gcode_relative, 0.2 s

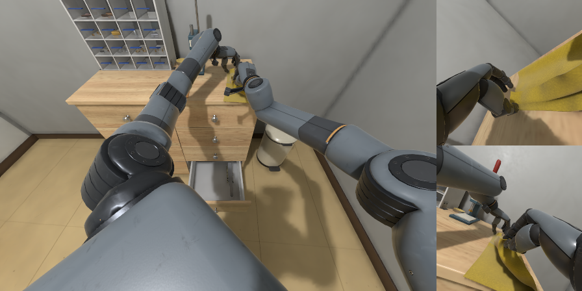R 583 422 856, 34 61 -71, 58 46 67, 0, tips 15 40 124, 24 52 125, 6 53 125, -12 46 121. L 737 583 812, 43 7 -90, -87 30 -39, 37, tips 17 -20 123, 26 -74 125, 6 -74 125, -15 -74 121. Camera 104 54 1163, 44 44 -78, 71 -71 0

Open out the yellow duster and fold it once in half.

T1 G91 G1 X-0.1 Y0.1 Z0.0 A0.0 B0.0 C0.0 S0.5
T2 G91 G1 X1.0 Y-1.3 Z-3.0 A5.5 B3.4 C-0.6 S37.1
